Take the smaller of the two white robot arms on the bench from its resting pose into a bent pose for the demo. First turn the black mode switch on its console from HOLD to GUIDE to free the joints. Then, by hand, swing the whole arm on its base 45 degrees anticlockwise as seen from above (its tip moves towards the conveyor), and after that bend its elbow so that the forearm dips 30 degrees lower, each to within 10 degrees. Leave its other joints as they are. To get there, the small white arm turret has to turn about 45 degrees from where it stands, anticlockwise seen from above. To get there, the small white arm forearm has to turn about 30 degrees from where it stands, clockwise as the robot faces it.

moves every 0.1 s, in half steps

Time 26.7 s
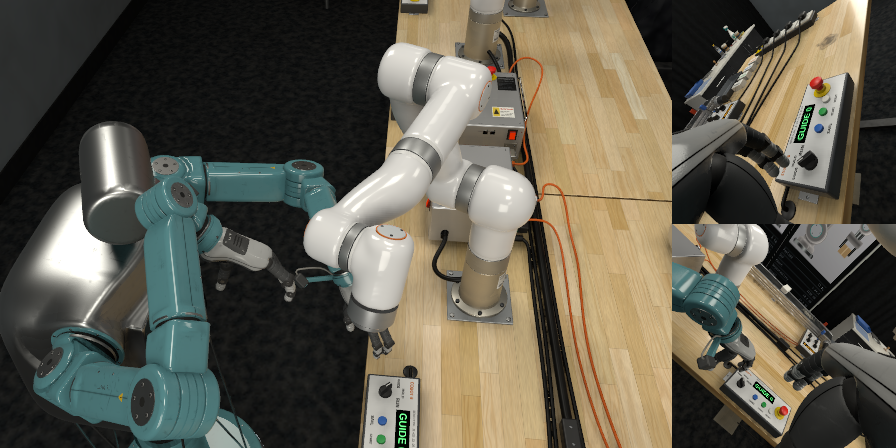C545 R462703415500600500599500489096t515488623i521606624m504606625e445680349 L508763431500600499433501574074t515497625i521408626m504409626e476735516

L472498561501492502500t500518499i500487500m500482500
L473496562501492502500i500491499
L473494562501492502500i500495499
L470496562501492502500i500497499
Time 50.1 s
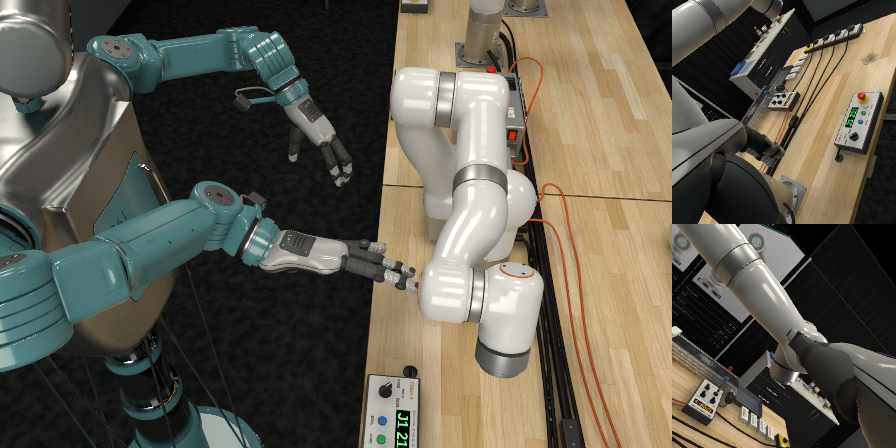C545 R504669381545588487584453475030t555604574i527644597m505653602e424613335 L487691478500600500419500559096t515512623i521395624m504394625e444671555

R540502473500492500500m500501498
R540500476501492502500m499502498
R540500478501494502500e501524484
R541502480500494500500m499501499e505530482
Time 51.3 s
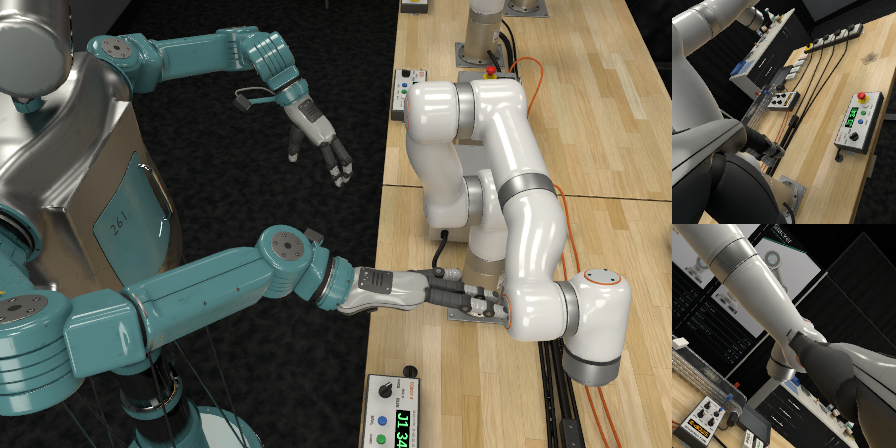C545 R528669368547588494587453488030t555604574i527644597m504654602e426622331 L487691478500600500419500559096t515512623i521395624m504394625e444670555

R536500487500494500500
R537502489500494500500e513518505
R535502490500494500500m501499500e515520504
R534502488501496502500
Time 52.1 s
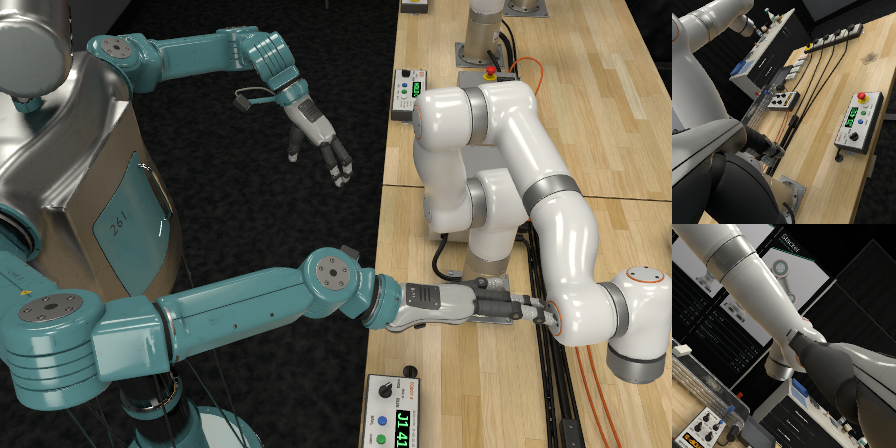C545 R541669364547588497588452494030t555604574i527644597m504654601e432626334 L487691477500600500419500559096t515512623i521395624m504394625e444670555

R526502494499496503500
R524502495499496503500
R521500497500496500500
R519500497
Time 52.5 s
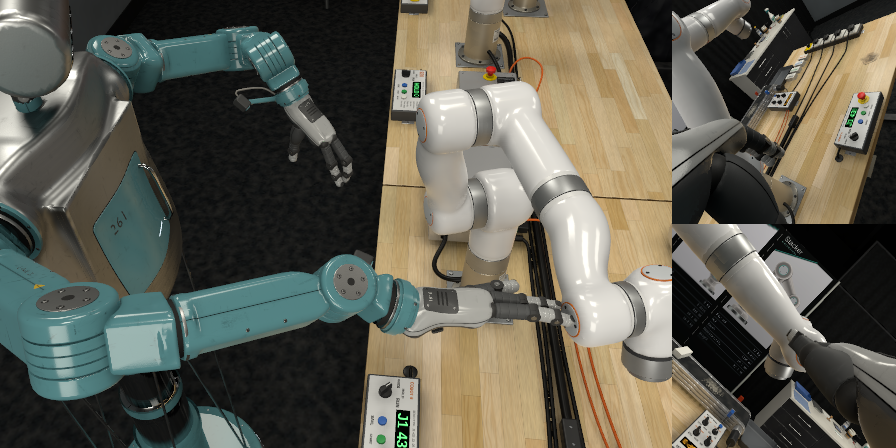C545 R546669363547588499588453497030t555604574i527644597m504654601e435627337 L487691478500600500419500559096t515512623i521395624m504394625e444670555

R517500498500498500500m501501500
R515502499
R513500500501498502500m500500501
hold
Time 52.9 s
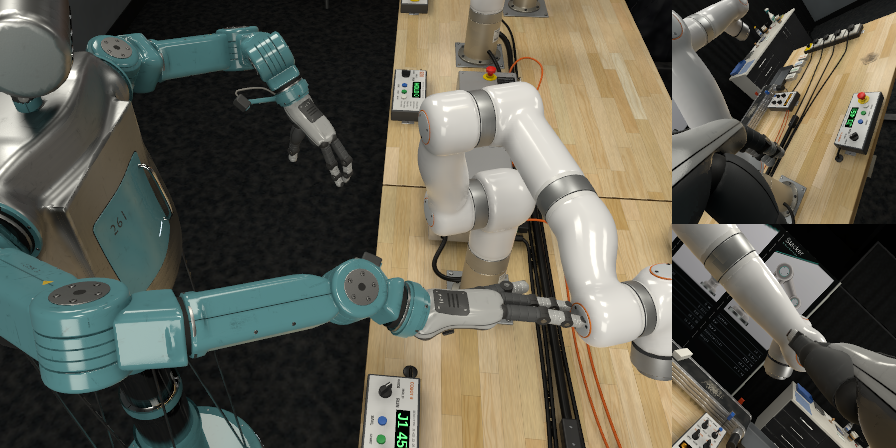C545 R549669362547588499588453497030t555604574i527644597m504654602e437627339 L487691477500600500419500559096t515512623i521395624m504394625e444670555

hold
hold
Rm501500499
Rm501501499
Rm501500500
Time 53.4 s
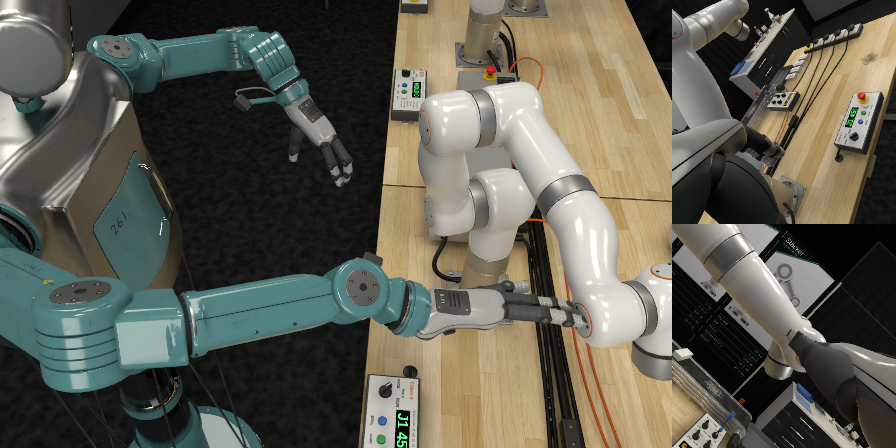C545 R549669362547588499588453497030t555604574i527644597m504654602e437627339 L487691477500600500419500559096t515512623i521395624m504394625e444670555

hold
Rm501501499
Rm501500499
hold
Rm501500500
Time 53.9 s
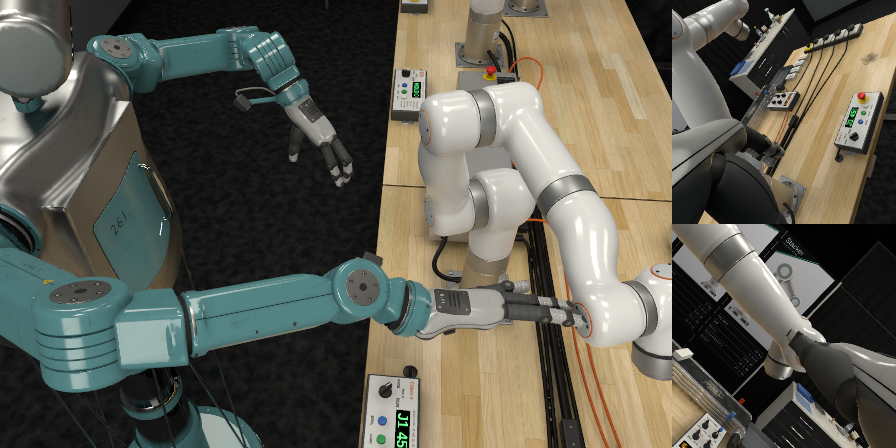C545 R549669362547588499588453497030t555604574i527644597m504653601e437627339 L487691477500600500419500559096t515512623i521395624m504394625e444670555

Rm501500500
hold
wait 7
Rm501500501
hold
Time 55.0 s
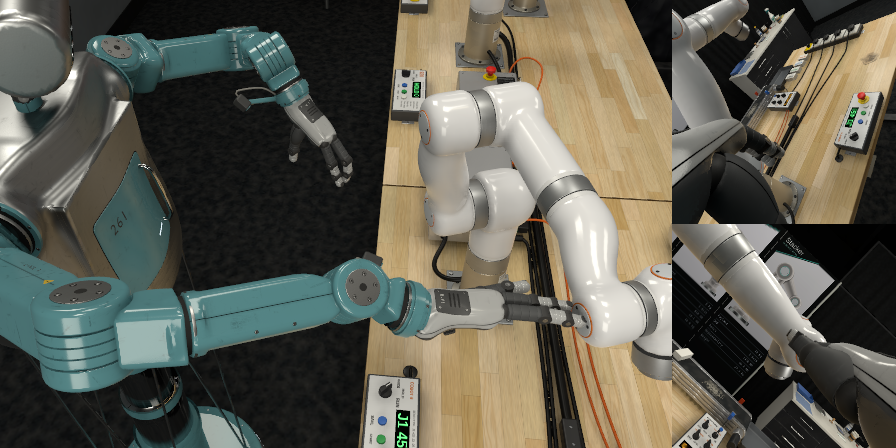C545 R549669362547588499588453497030t555604574i527644597m504654602e437627339 L487691477500600500419500559096t515512623i521395624m504394625e444670555

hold
Rm501498502
Rm501497503
hold
Rm500500499
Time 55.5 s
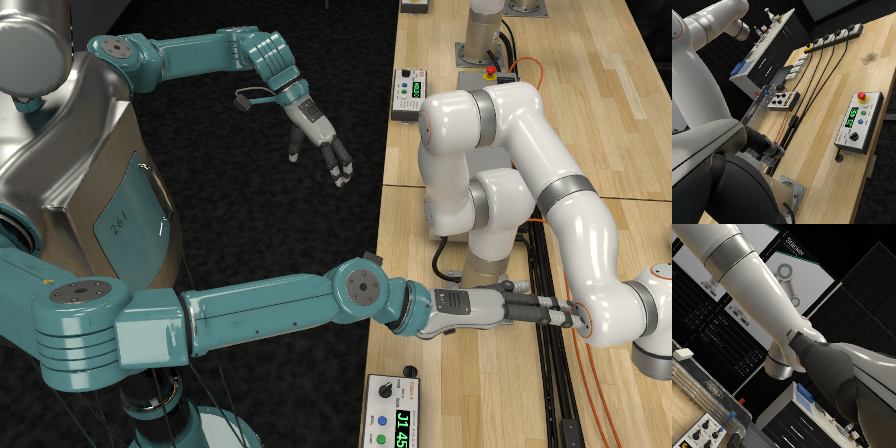C545 R549669363547588499588453497029t555604574i527644597m505651605e437627339 L487691478500600500419500559096t515512623i521395624m504394625e444670555

Rm500501498
Rm500502497
hold
hold
Rm499501499
hold
hold
Rm500501499
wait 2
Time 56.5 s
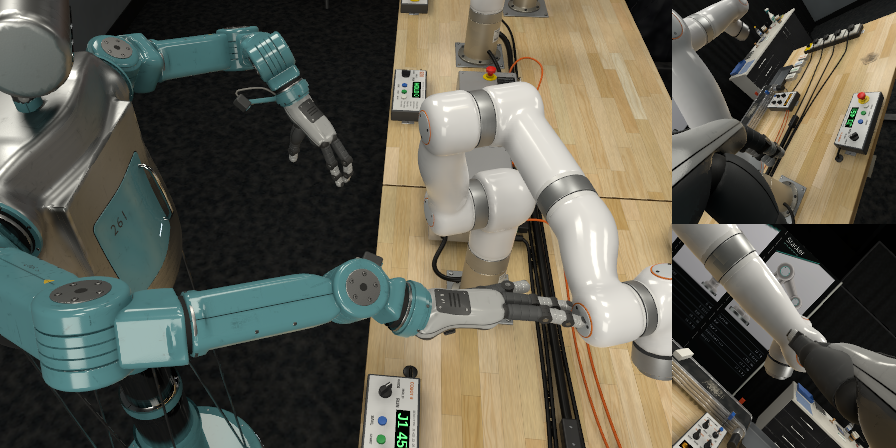C545 R549669362547588499588453497030t555604574i527644597m504653602e437627339 L487691477500600500419500559096t515512623i521395624m504394625e444670555

Rm500501499
hold
hold
Rm501501499
hold
hold
Rm501501499
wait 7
R489494496
R479486494
R483478493499500503500m500500501
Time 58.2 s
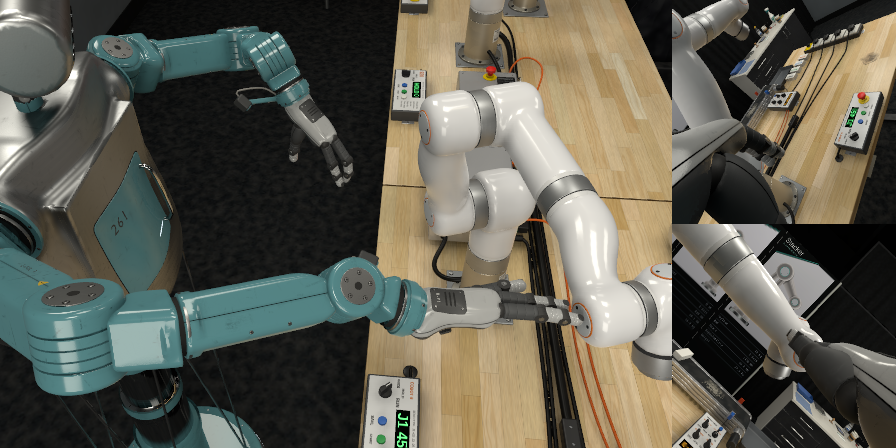C545 R547667362547588499588453497030t555604574i527644597m505654601e435626337 L487691478500600500419500559096t515512623i521395624m504394625e444670555

R494472496500500504500
R502468499500502504500
R504468500499502507500m499500500
R506468499m499499500
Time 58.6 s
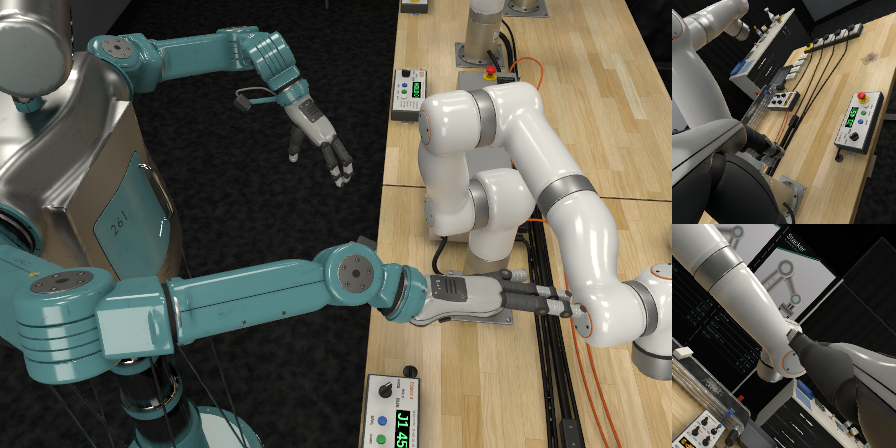C545 R546661361544590499590456497030t555604574i527644597m505654602e434622339 L487691478500600500419500559096t515512623i521395624m504394625e444670555

R510468502500500504500
R517472503500500504500
R523478506500500504500
R529484508500500504500
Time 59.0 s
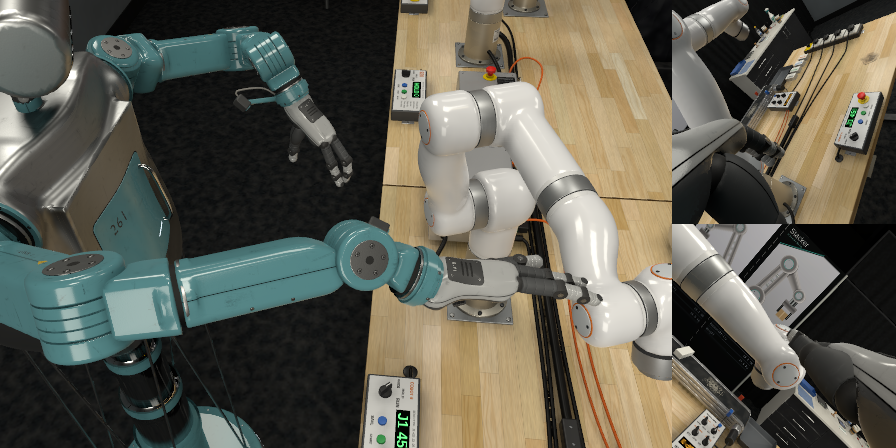C545 R549655362540591499591460497030t555604574i527644597m504653602e438622344 L487691477500600500419500559096t515512623i521395624m504394625e444670555

R530490507
R530496507
R530502507
R530508507
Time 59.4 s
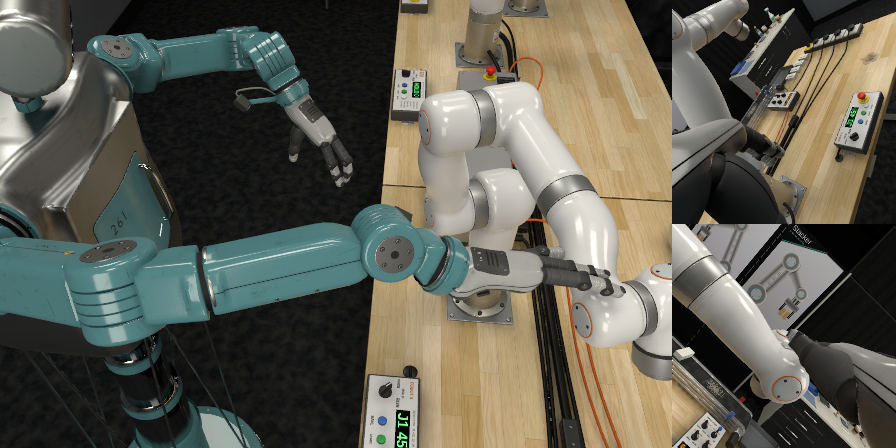C545 R556654364539592499592461497030t555604574i527644597m504653602e444625352 L487691477500600500419500559096t515512623i521395624m504394625e444670555

R526514507
R515516504
R504512500
R501510497500502500500
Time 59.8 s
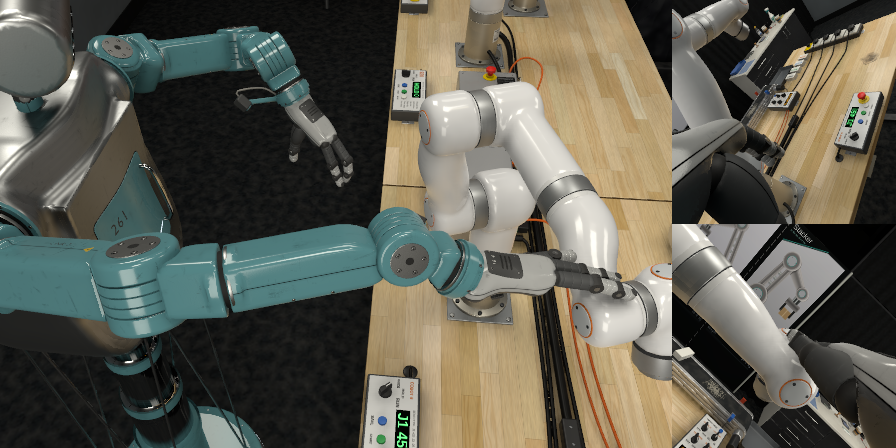C545 R559657365539592499592461497030t555604574i527644597m504653602e447629356 L487691478500600500419500559096t515512623i521395624m504394625e444670555

R500512500503502501500
R501514502503500501500
R501514502503500501500
R499516503505500502500m501499502
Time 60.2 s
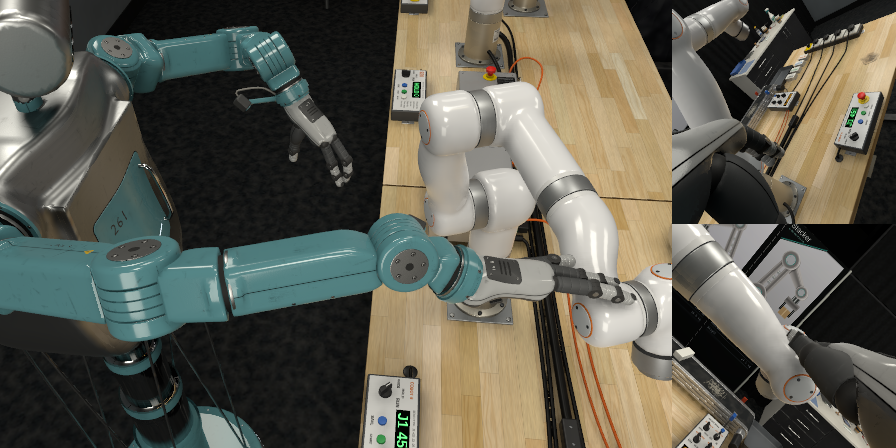C545 R559659365539592500592461495031t555604574i527644597m504655600e447629355 L487691478500600500419500559096t515512623i521395624m504394625e444670555

R499520503506500504500i500497503m501499502
R499524503506498504500
R500524504506498504500i499497502m501496505
R500522504505500506500i500500499
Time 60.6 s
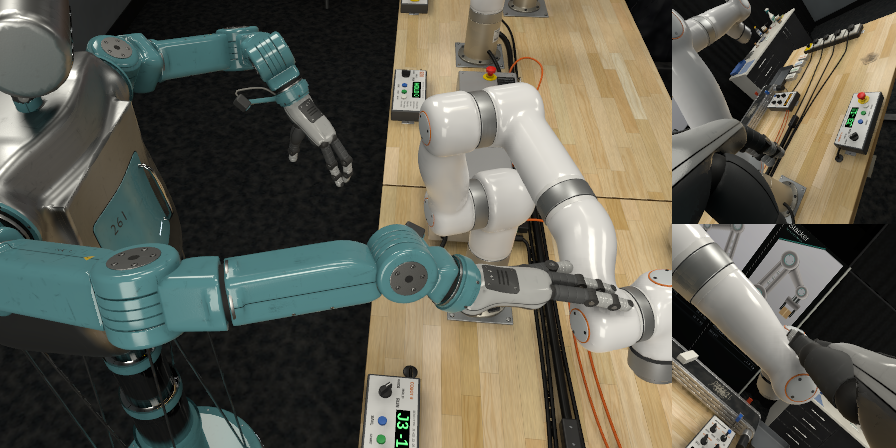C545 R559662365539592505592461494031t555604574i527643598m504656599e447631354 L487691477500600500419500559096t515512623i521395624m504394625e444670555

R498520505504500505500m502496505
Ri499500500
Ri499500500m502495505
Ri500500501m502496505
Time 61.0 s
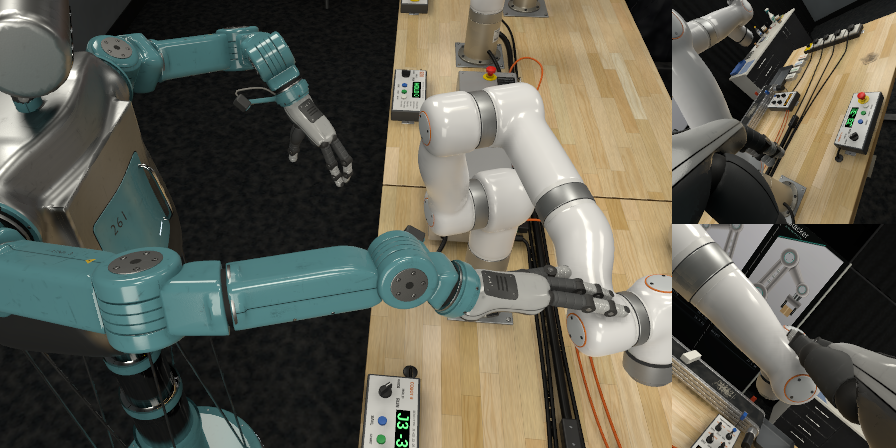C545 R559664366539592506592462493031t555604574i526643597m504655600e447632353 L487691477500600500419500559096t515512623i521395624m504394625e444670555

R499504503m502496505
Rm501495506
hold
hold
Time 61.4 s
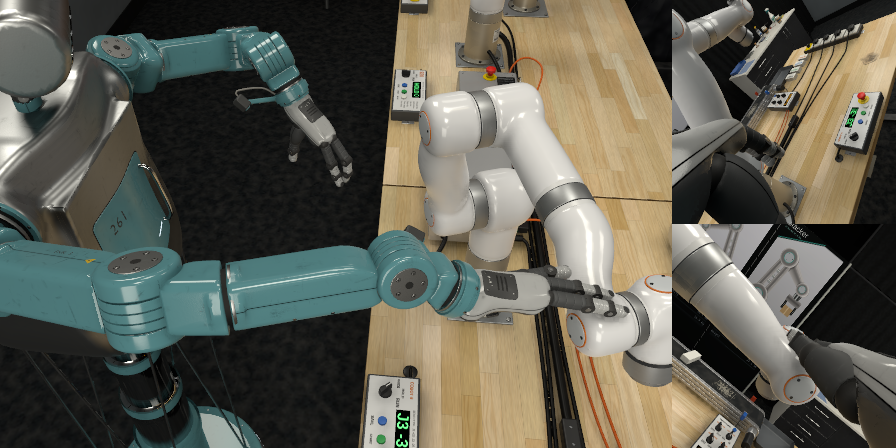C545 R559664366539592506592462493030t555604574i527643597m504654601e447632353 L487691477500600500419500559096t515512623i521395624m504394625e444670555

hold
Rm502496504
hold
hold
hold
Rm501495505
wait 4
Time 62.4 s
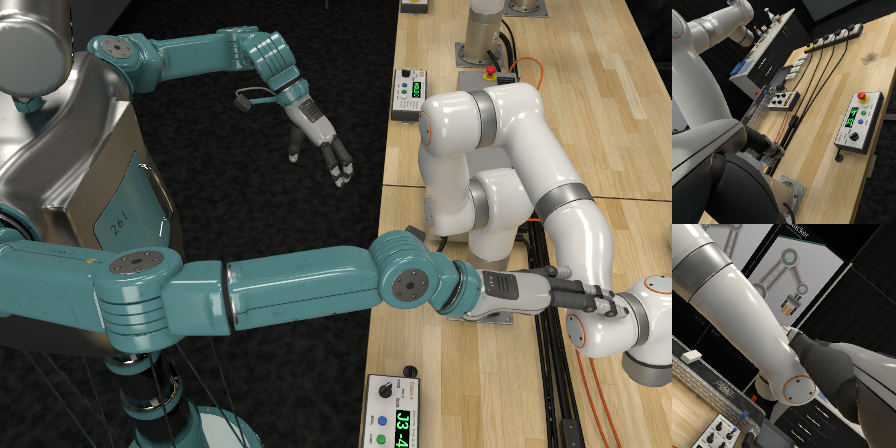C545 R559664366538592506592462493030t555604574i527643597m504653602e447632354 L487691477500600500419500559096t515512623i521395624m504394625e444670555

hold
Rm502495505
hold
hold
Rm502495506
Rm502494506
Rm502495506
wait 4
Rm501496504
hold
hold
hold
Rm502497504
hold
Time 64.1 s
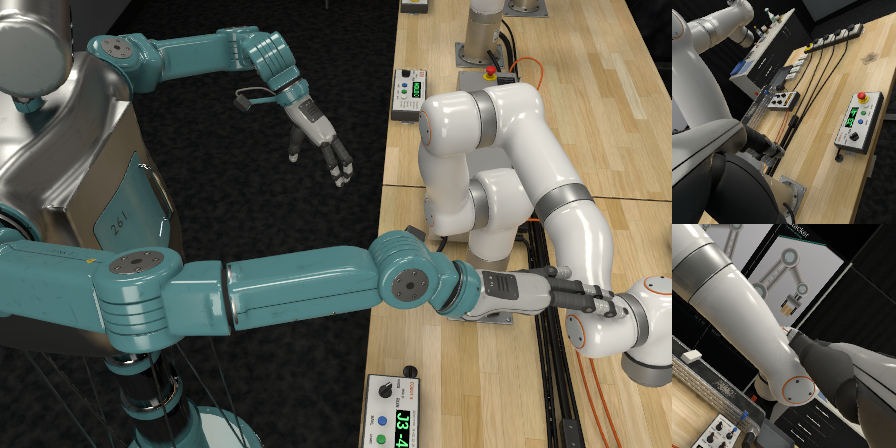C545 R559664366538592506592462493030t555604574i527643597m504653602e447632354 L487691477500600500419500559096t515512623i521395624m504394625e444670555

hold
Rm502497503
hold
hold
hold
Rm502496504
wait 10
Rm501497503
hold
hold
Rm502497504
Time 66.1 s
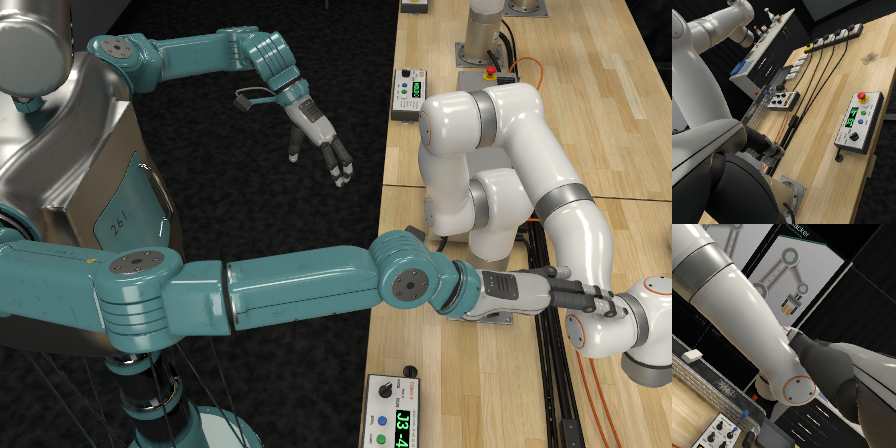C545 R559664366538592506592462493030t555604574i527643597m504653602e447632354 L487691477500600500419500559096t515512623i521395624m504394625e444670555

hold
hold
hold
hold
Rm502497503
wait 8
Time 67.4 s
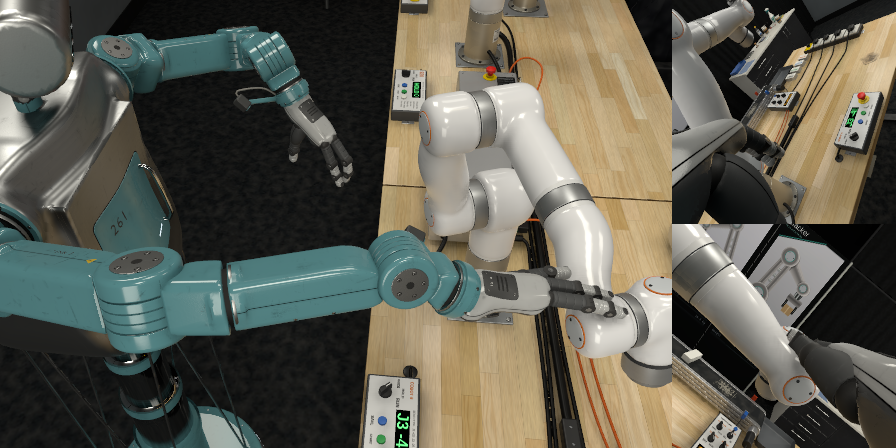C545 R559664366538592506592462493030t555604574i527643597m504653602e447632354 L487691477500600500419500559096t515512623i521395624m504394625e444670555

R497506504501500502500
R498510505504500503500
R497514508504498503500m503496505
R497518508504498505500
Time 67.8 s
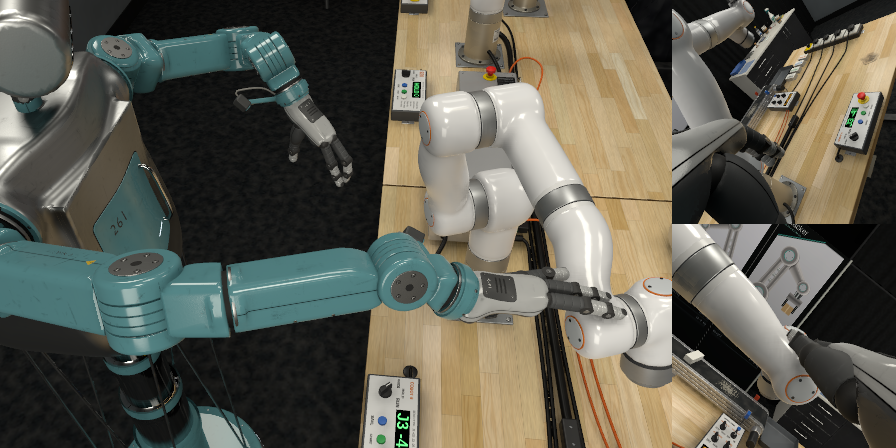C545 R559666367538592508593463492031t555604574i527643597m503655600e447632353 L487691477500600500419500559096t515512623i521395624m504394625e444670555

R497520508504498505500m503494506
R498522510506498504500m503495506
R498526510506498504500m504495506
R496526511506498504500m504494506
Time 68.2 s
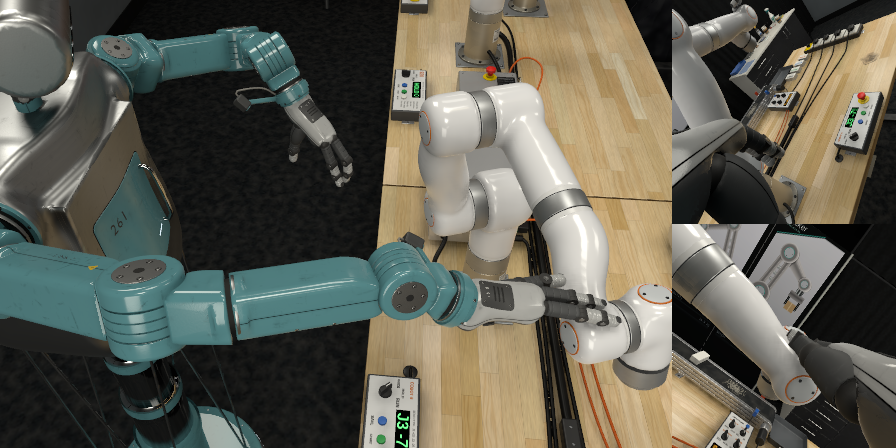C545 R558670368536592513593465490031t555604574i527643597m504655600e447634353 L487691477500600500419500559096t515512623i521395624m504394625e444670555

R496526511506498504500m504494506
R496528511509498505500
R497530513509498505500m504494506
R495530513509498505500m503493507
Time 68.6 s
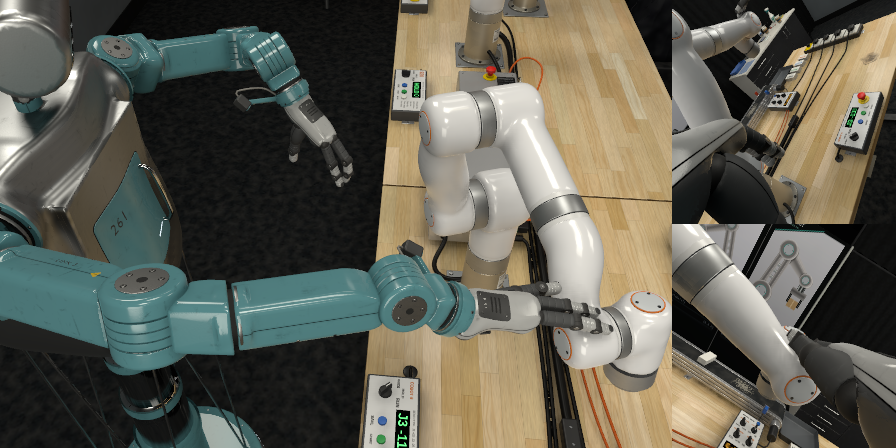C545 R558675370535592519594467488030t555604574i527643597m504654601e447637352 L487691477500600500419500559096t515512623i521395624m504394625e444670555

R496528515509498505500
R496530515509498505500m503493507
R496530515509498505500m503493507
R495530516509498505500m503493507
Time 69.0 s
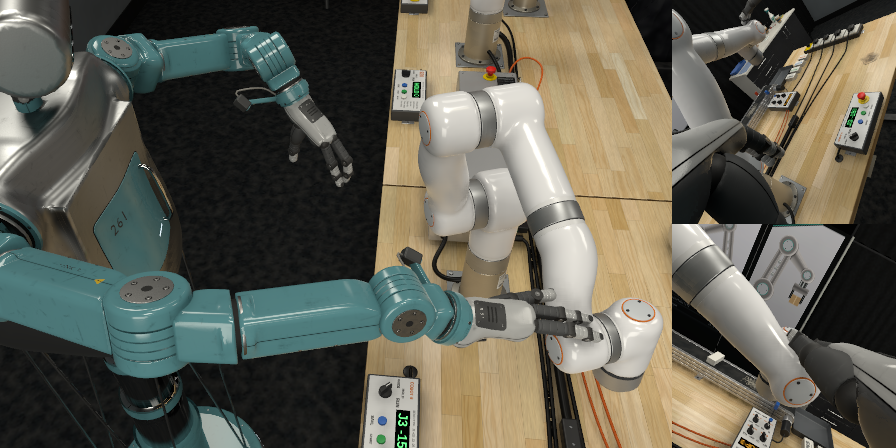C545 R558680372533591525594470486029t555604574i527643597m504652603e447640351 L487691477500600500419500559096t515512623i521395624m504394625e444670555

R495530516509498505500m503493507
R495528516511498504500
R495528516511498504500
R495528516509498505500m503494506
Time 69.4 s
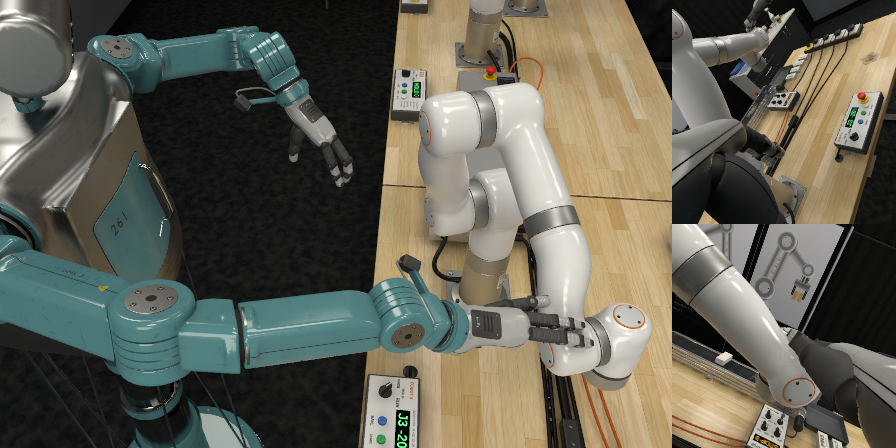C545 R557686375532589532595473483029t555604574i527643597m505652603e448643351 L487691477500600500419500559096t515512623i521395624m504394625e444670555

R495528518509498505500m503495506
R495528518508498503500
R494526519508498503500m502496505
R493524517508498503500m502497504
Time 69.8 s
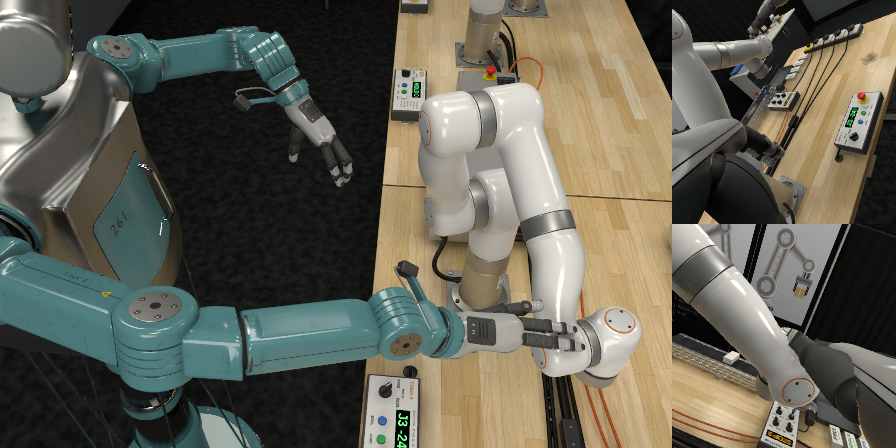C545 R556690378530588537595475482029t555604574i527643597m505652604e448646351 L487691477500600500419500559096t515512623i521395624m504394625e444670555

R495522518509498505500
R495522516508498503500m502497504
R495520516506498504500
R496520515506498504500m502497503
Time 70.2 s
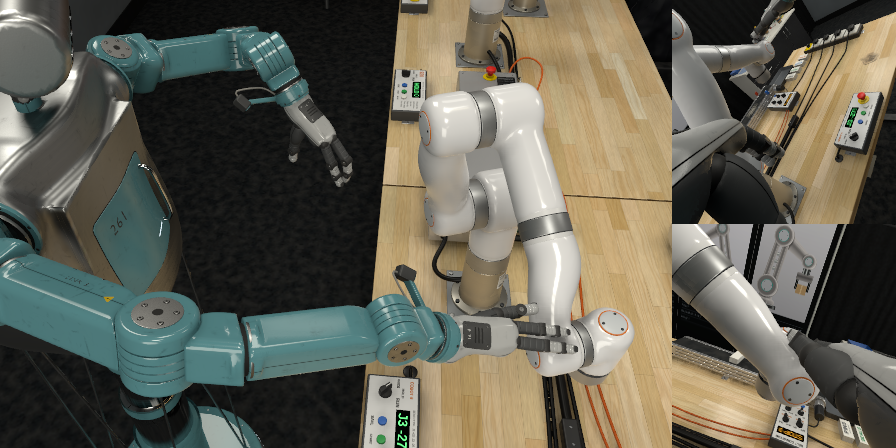C545 R555694381529586542595477480029t555604574i527643597m505652604e448649350 L487691477500600500419500559096t515512623i521395624m504394625e444670555

R496518515506498504500
R495516513m502498502
R495514513504498503500
R496510511504498503500m501499500
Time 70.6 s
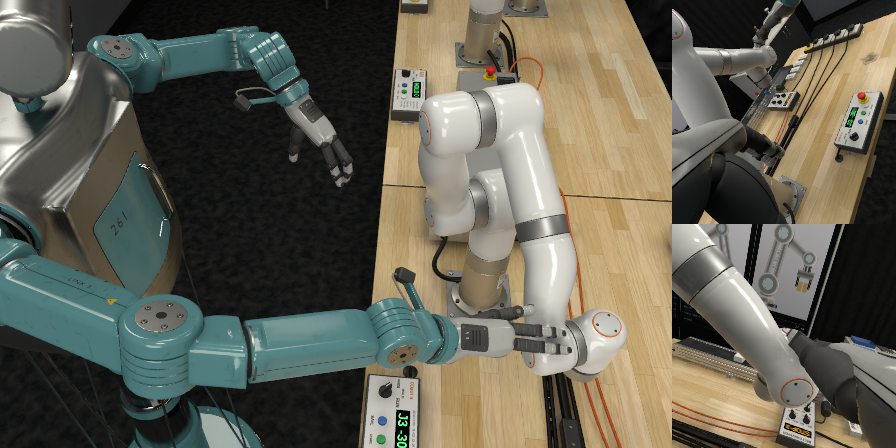C545 R555697383528585545596479480028t555604574i527643597m505651606e448650351 L487691477500600500419500559096t515512623i521395624m504394625e444670555

R497506508m501500499
R498504505501498502500m501500498
Rm501500498
Rm502501497
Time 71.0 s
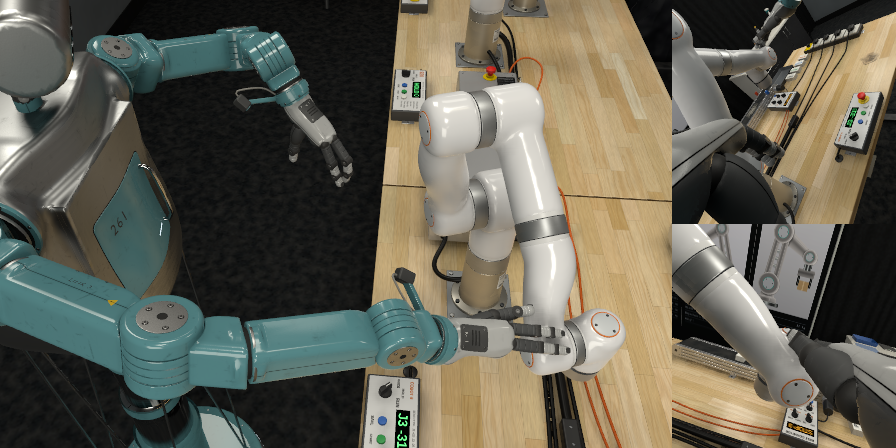C545 R555697383528584546596479480029t555604574i527643597m504651606e448651351 L487691477500600500419500559096t515512623i521395624m504394625e444670555

Rm502501496
Rm502502495
Rm501502495
Rm500502495
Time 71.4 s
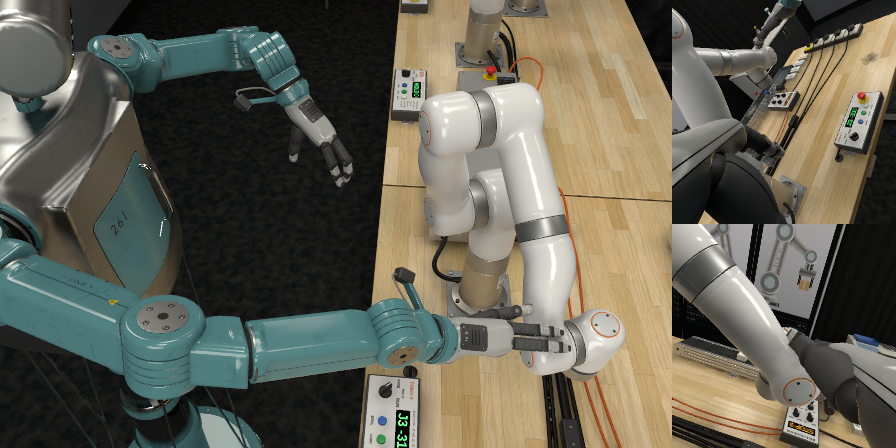C545 R555698384527585546596480480030t555604574i527643597m506653600e448651351 L487691478500600500419500559096t515512623i521395624m504394625e444670555

Rm499501499
Rm499501501
Rm499501501
Rm499499503
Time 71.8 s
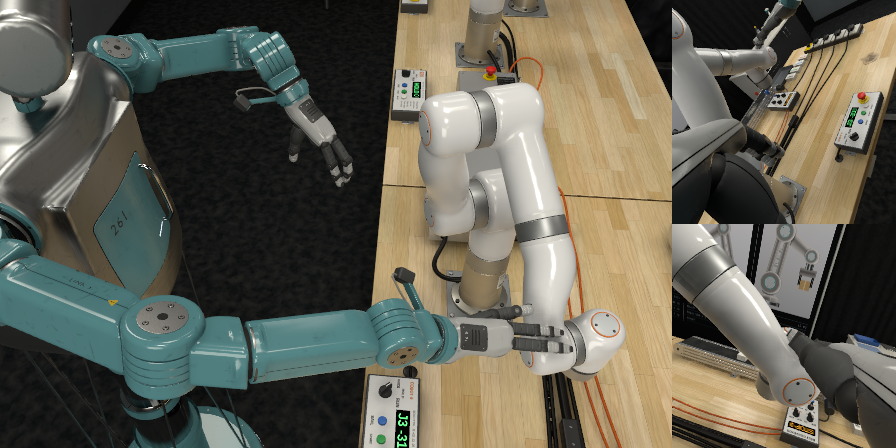C545 R554698384527585546596480480031t555604574i527643597m505655600e448651351 L487691477500600500419500559096t515512623i521395624m504394625e444670555

hold
hold
hold
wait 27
R498488492
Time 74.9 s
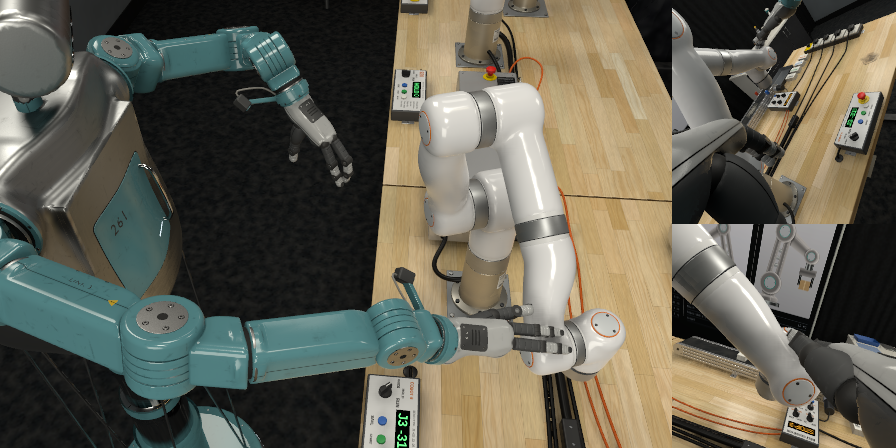C545 R554698384527585546596480480030t555604574i527643597m504653602e448651351 L487691478500600500419500559096t515512623i521395624m504394625e444670555

R495478485
R485478483
R471484483
R462484481
